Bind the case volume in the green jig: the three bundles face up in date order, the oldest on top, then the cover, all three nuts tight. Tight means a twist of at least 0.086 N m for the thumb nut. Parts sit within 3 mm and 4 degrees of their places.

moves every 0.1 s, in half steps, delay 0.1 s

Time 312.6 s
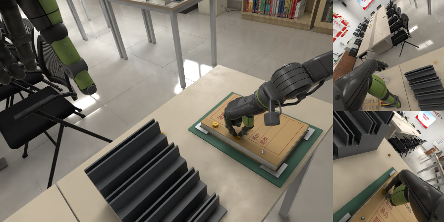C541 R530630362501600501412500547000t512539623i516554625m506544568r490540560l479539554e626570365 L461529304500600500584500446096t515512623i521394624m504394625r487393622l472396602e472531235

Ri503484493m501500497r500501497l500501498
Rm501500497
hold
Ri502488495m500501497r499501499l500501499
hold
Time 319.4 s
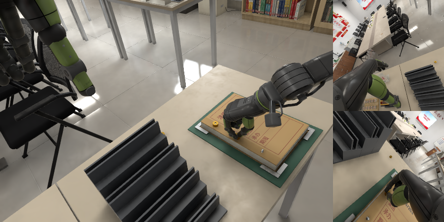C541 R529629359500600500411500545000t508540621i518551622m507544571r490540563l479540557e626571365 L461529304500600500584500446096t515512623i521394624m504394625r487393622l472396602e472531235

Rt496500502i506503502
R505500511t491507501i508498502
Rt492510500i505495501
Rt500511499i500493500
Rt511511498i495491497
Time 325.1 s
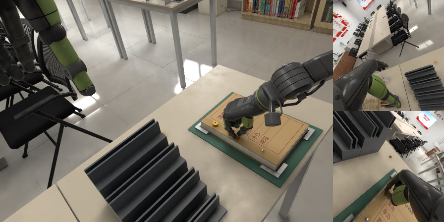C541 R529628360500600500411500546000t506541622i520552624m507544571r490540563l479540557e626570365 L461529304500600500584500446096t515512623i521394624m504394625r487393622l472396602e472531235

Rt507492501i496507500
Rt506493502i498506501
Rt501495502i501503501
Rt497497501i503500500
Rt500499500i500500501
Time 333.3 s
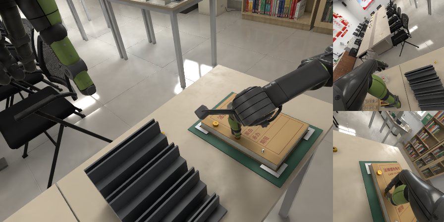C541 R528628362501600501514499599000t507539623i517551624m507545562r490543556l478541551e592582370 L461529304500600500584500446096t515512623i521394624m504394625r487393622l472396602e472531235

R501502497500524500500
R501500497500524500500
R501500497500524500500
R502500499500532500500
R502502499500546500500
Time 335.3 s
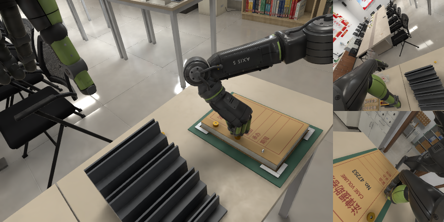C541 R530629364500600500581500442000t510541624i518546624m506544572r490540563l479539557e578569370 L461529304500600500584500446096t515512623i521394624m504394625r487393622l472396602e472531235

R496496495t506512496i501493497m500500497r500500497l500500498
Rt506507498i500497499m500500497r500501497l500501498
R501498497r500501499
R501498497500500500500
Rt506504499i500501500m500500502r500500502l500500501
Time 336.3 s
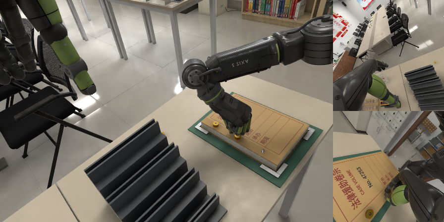C541 R530628364500600500591500459000t514536624i517551623m506544574r490540565l479540556e577568370 L461529304500600500584500446096t515512623i521394624m504394625r487393622l472396602e472531235

Ri497513503l500500502
Ri497514503
Ri497515503
Ri497516504l500499501
Ri497517504
Ri496518504
Ri496518504
Ri496519504
Ri496520504
Ri496520503
Ri496521503
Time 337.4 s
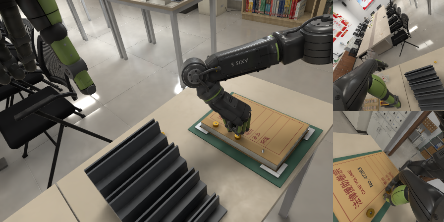C541 R529628365500600501591501458001t515534625i516556625m506544575r490540566l478539559e577568370 L461529305500600500584500446096t515512623i521394624m504394625r487393622l472396602e472531234

hold
R504498490i496522503
Re496494500
Ri496522503
Ri500497499
R500498500i502485498
Ri502484498
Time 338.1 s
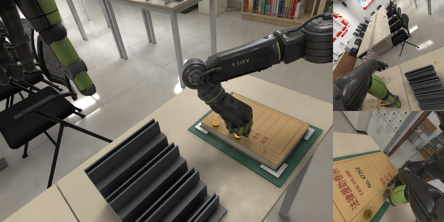C541 R530628364500600500591500459007t515534625i514569627m506544574r490540566l478539559e577567370 L461529304500600500584500446096t515512623i521394624m504394625r487393622l472396602e472531234

hold
Ri501495499
R500498496500486500500i501496499
R500498494500462500500
R500498494500444500500i500497499
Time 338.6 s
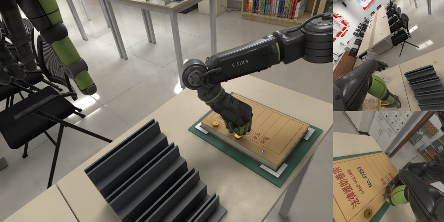C541 R530628364500600500596500471002t515534625i516560626m506544574r490540566l478539559e576567370 L461529304500600500584500446096t515512623i521394624m504394625r487393622l472396602e472531235

R500496494500438500500
R501498493502438499500
R501498493502438499500
R502496495500438500500
R503498497500438500500
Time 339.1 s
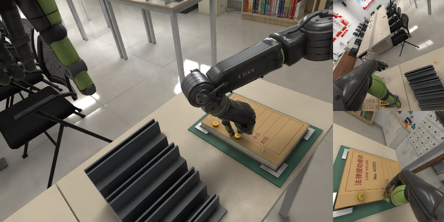C541 R530628363500600500596500528001t515534625i516557625m506544574r490540566l478539559e576565370 L461529304500600500584500446096t515512623i521394624m504394625r487393622l472396602e472531235

R501498497500438500500i500501500
R500498496500452500500
R500498496500476500500i500502501
Rt500500499
hold
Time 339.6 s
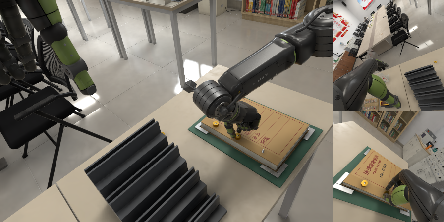C541 R530628363500600500581500559002t516534624i516559626m506544575r490540566l478539559e578564370 L461529304500600500584500446096t515512623i521394624m504394625r487393622l472396602e472531235

hold
Rt499501500
R502496495
hold
R501498497
hold
Rt499500500
Rt499505500i500494500
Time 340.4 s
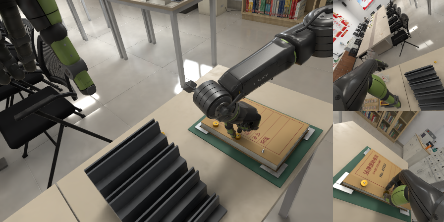C541 R530628362500600500581500558001t515535624i516559626m506544575r490540566l478539559e578564370 L461529304500600500584500446096t515512623i521394624m504394625r487393622l472396602e472531235

Rt500505500
Rt500505500i501493499
Rt500506500i500498499
Rt500504499i501496499
Rt500509497i501490497m500500499r500500499
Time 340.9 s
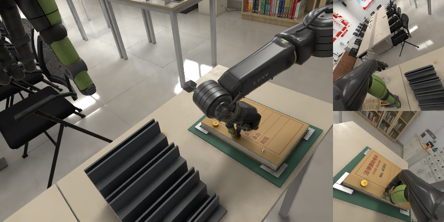C541 R530628362500600500581500558000t515537626i516555626m506544574r490540566l478539559e578564370 L461529304500600500584500446096t515512623i521394624m504394625r487393622l472396602e472531235

Rt501515494i503484494m500500497r500500497l501500497
Rt502518493i504481493
Rm500500497r500500497
Rm500500497r500500497l501500498
Rm500500497l500500498
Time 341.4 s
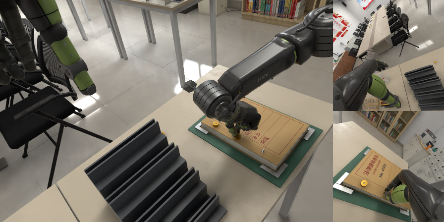C541 R530628362500600500581500558000t515539625i517551626m506544570r490540562l479539556e578564370 L461529304500600500584500446096t515512623i521394624m504394625r487393622l472396602e472531235

R501502497i503483492m500500497r500500497l500500498
Rm500500497r500500497l500500498
R501500497
Rm500500497r500501498l500501498
hold
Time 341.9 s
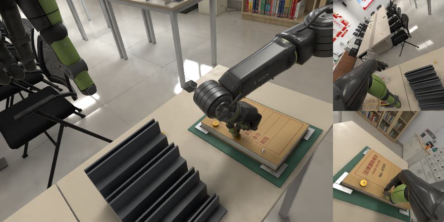C541 R530628362500600500581500558000t517539625i519551626m506544566r490540558l479540553e578564370 L461529304500600500584500446096t515512623i521394624m504394625r487393622l472396602e472531235

Rm500500497r500501498
hold
R503500497t502517493i500484493m500501498r499501499l500501499
hold
hold
R502502495r500502499
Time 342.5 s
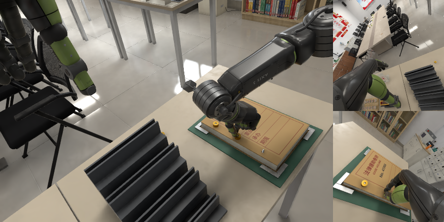C541 R530628363500600500581500558000t514540624i519550625m506545563r490541556l478541551e578564370 L461529304500600500584500446096t515512623i521394624m504394625r487393622l472396602e472531235

hold
R502500495
hold
R501502497
hold
hold
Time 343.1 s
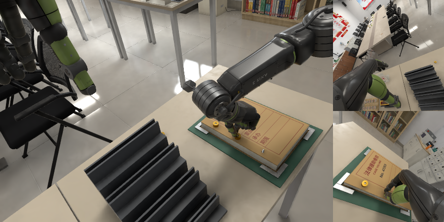C541 R530628363500600500581500558000t513540624i518550625m506545563r490543556l478541551e578564370 L461529304500600500584500446096t515512623i521394624m504394625r487393622l472396602e472531235

hold
R501498497500500500500
Rt503511496i501490496m500500503r500499502l500500501
Rt502501499i499502499m500499506r500498506l500499503
Rt502493500i498510500m500499510r500499506l500499505
Rt501493500i498511500m500499508r500498508l500499504
Rt500493501i498509501m500500506r500499505
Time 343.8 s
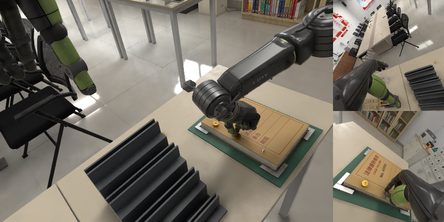C541 R530628363500600500581500558000t515535624i517557625m506543572r490541562l478540556e578564370 L461529304500600500584500446096t515512623i521394624m504394625r487393622l472396602e472531235

Rr500499503l500500502
Rr500500501
Rr500500501
Rl501500501
Rl501499502
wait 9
Rt500492500i499509500
hold
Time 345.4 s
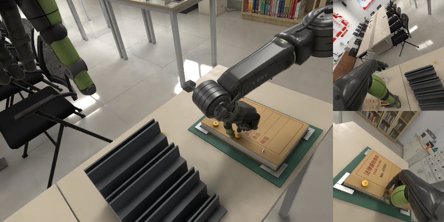C541 R530628363500600500581500558007t515531625i516563626m506544575r490540566l479539559e578564370 L461529304500600500584500446096t515512623i521394624m504394625r487393622l472396602e472531235

hold
hold
hold
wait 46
R499498498500496500500
R501496497500492500500e497486499 Le501498502
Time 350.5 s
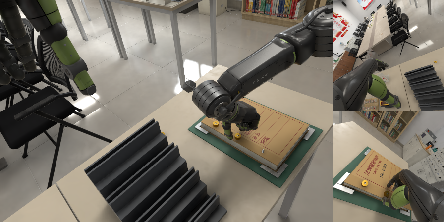C541 R530628363500600500581500559018t515524625i515570626m506544575r490540566l479539559e578564370 L461529304500600500584500446096t515512623i521394624m504394625r487393622l472396602e472531235

R500496496500488500500
R500496496500482500500e500480500
R502498495500476500500
R502496495501470502500
R503500492500466500500e514490503
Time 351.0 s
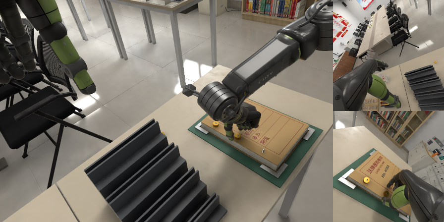C541 R530628362500600500568500573018t515524625i515570626m506544575r490540566l479539559e579560370 L461529304500600500584500446096t515512623i521394624m504394625r487393622l472396602e471530234

R502498495500464500500
R502496495502462499500
R502496495500462500500
R500498496500462500500
R500498496500462500500
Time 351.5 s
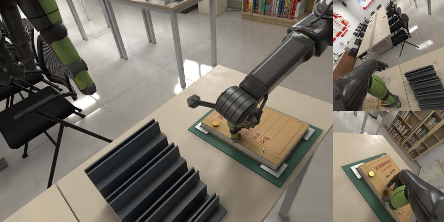C541 R530628362500600500539500592018t515524625i515570626m506544575r490540566l479539559e584558371 L461529304500600500584500446096t515512623i521394624m504394625r487393622l472396602e471530234

R500498496500462500500
R501498497501462502500
R503498497501462502500
R503498497500462500500
R501498497500462500500
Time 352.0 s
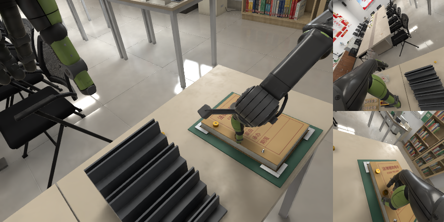C541 R530628361500600500504500600018t515524625i515570626m506544575r490540566l479539559e592557372 L461529304500600500584500446096t515512623i521394624m504394625r487393622l472396602e471530234

R499498498500462500500
R499498498500462500500
R501498497500462500500
R501498497501462502500
R501498497501462502500
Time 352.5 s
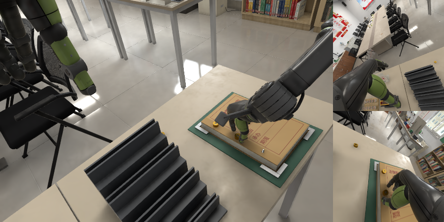C541 R530628361500600500468500595018t515524625i515570626m506544575r490540566l479539559e603558371 L461529304500600500584500446096t515512623i521394624m504394625r487393622l472396602e471530234

R501498497500462500500
R501500497500462500500t500502500i500498500
R501500497500462500500
R501498497501462502500
R501498497501462502500
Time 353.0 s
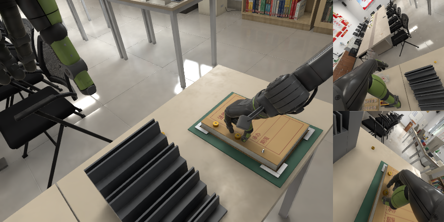C541 R530629361500600500437500578015t515526625i515569626m506544574r490540566l479539559e615560369 L461529304500600500584500446096t515512623i521394624m504394625r487393622l472396602e471530234

R501500497500464500500
R499500498500470500500
R499498498500474500500
R500498500500480500500
R499498498500484500500
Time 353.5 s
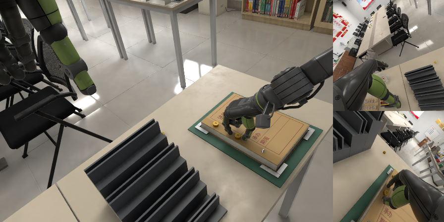C541 R530629361500600500419500558015t515526625i515568626m506544574r490540566l479539559e622561367 L461529304500600500584500446096t515512623i521394624m504394625r487393622l472396602e471530234

R501498497500490500500
hold
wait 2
R501498497t501504499i501495499m500500499r500500499
R504498498t501509498i501491498m500500497r500500498l500500499
Rt500504499i500496499m500500499r500500499l501500500
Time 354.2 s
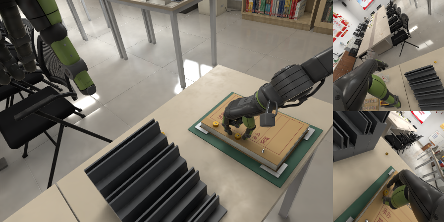C541 R530629361500600500416500554012t515528624i516566625m506544574r490540566l479539559e623561367 L461529304500600500584500446096t515512623i521394624m504394625r487393622l472396602e471530234

R502500499t500499500i499502500m500500501r500500501l500500501
R499500498500498500500t499496501i499504501r500500501l500500501
hold
hold
R501498497
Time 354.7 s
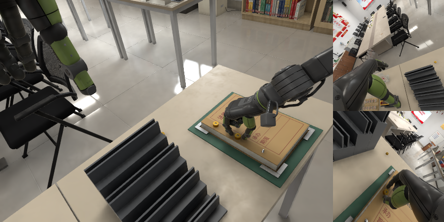C541 R530630362500600500416500554012t515527624i515566625m506544574r490540566l478539560e623561367 L461529304500600500584500446096t515512623i521394624m504394625r487393622l472396602e471530234

hold
R501500497t500501500
hold
hold
R500502496
R500504496
hold
hold
R501506497
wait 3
R502504495
R502502495
R502500495
R500498496500500500500
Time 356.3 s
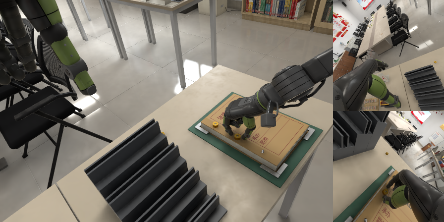C541 R530630362500600500416500554011t515528624i515566625m507544574r490540566l478539560e623561367 L461529304500600500584500446096t515512623i521394624m504394625r487393622l472396602e471530234

hold
R500498494
R499498492
hold
hold
hold
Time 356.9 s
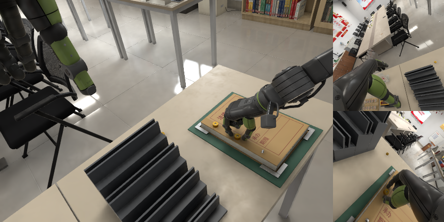C541 R530630361500600500416500554011t515528624i515566625m506544574r490540566l478539560e623561367 L461529304500600500584500446096t515512623i521394624m504394625r487393622l472396602e471530234

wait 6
Rt500505500i500495500
hold
Rt500505500i500495500
Rt500505500i500494500
Rt500505500i501494500
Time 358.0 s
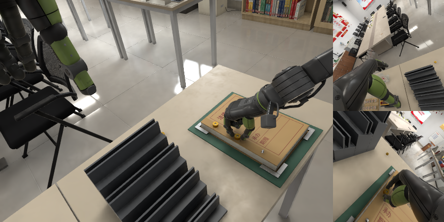C541 R530630361500600500416500554005t515532625i515562626m506544574r490540566l478539560e623561367 L461529304500600500584500446096t515512623i521394624m504394625r487393622l472396602e471530234

Rt500505500
Rt500506498i501494498
Rt501511496i502488496m500500497r500500497l500500497
Rt501514495i502485495l501500497
Rt501515495i503484494m500500497r500500497
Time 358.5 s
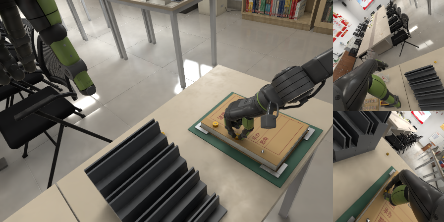C541 R530630361500600500416500554000t516537624i516557625m506544573r490540565l478539558e623561367 L461529304500600500584500446096t515512623i521394624m504394625r487393622l472396602e471530234

Rt501516495i503483494m500500497r500500497l501501498
Rt501516494i503483493m500500497r500500497l500500498
Rm500500497r500500497l500500498
Rt500515494m500500497r500500497l500500498
hold
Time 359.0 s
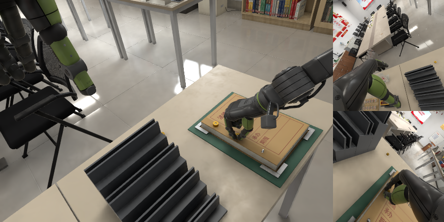C541 R530630360500600500416500554000t517540624i519554625m506544568r490540560l479540555e623561367 L461529304500600500584500446096t515512623i521394624m504394625r487393622l472396602e471530234

Rm500500497r500501498l500501498
hold
Rm500500497r500501498l500501498
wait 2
Rt502512495i500489495m500500502r500500501l500500501
Rt500498500i501503500m500500503r500499503l500499502
Rt499495500i502506500m500500504l500499503
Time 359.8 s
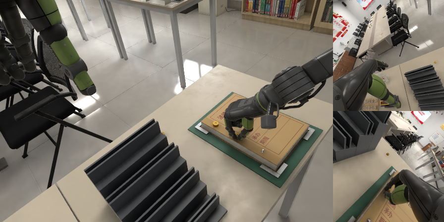C541 R530630360500600500416500554000t517540623i519555625m506544565r490541557l479541552e623561367 L461529304500600500584500446096t515512623i521394624m504394625r487393622l472396602e471530234

Rt496496500i504504500r500499503
Rt493500500i506501500m500500502r500500502l501500502
Rt491505500i506496500m500500502r500500502
Rt494507500i505495500m500500502l501500502
Rt500510499i500493499r500500501
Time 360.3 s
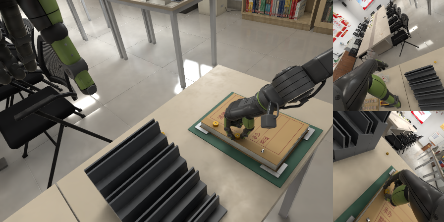C541 R530630361500600500416500554000t508537624i527556626m506544569r491540562l479540556e623561367 L462529304500600500584500446096t515512623i521394624m504394625r487393622l472396602e471530234

Rt509513497i495488496m500500501r500500501
Rt515516495i493484494m500500501r500500501
Rt517511497i495489496
Rt514511497m500500501r500500501
Rt507510496i498497498l500500501
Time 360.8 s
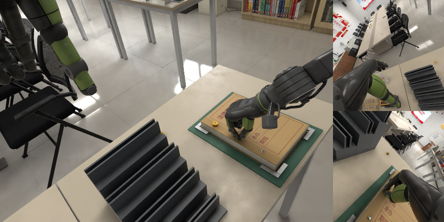C541 R530630360500600500416500554000t517541625i522545623m506544570r491540563l480540557e623561367 L461529304500600500584500446096t515512623i521394624m504394625r487393622l472396602e471530234

Rt508513494i498494496
Rt508516493i498493496
Rt507517492i498492496
Rt507518492
Rt507518492i499491496m500500501
Rt507518492
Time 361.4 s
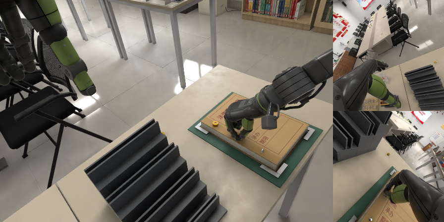C541 R530630359500600500415500553000t515542624i519545622m506544571r491540563l480540558e622561367 L461529304500600500584500446096t515512623i521394624m504394625r487393622l472396602e471530234

Rt506498500i497510503
Rt506495500i496514503
Rt507494500i496515503
Rt503497499i499514503
Rt494499499i504511503
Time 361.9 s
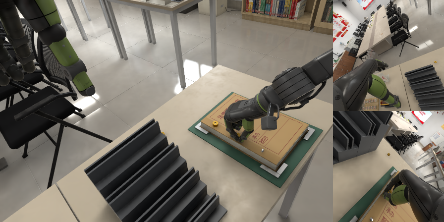C541 R530630359500600499415500553000t520536624i518548622m506544572r491540563l480540558e622561367 L461529304500600500584500446096t515512623i521394624m504394625r487393622l472396602e471530234

Rt489503500i508508504
Rt489505500i509506504
Rt495507500i506504504
Rt504511498i501500501
Rt512516496i497494498
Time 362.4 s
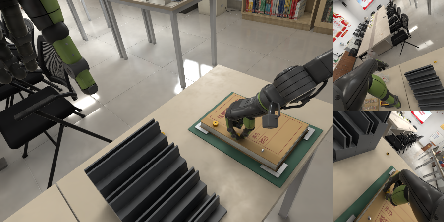C541 R531629361500600500416500554000t508538624i524547623m506544572r491540563l480540558e623561367 L462529304500600500584500446096t515512623i521394624m504394625r487393622l472396602e471530235

Rt515518495i496491496
Rt515513497i497496499
Rt513514496i497496498
Rt508512495i497496497
Rt509514493
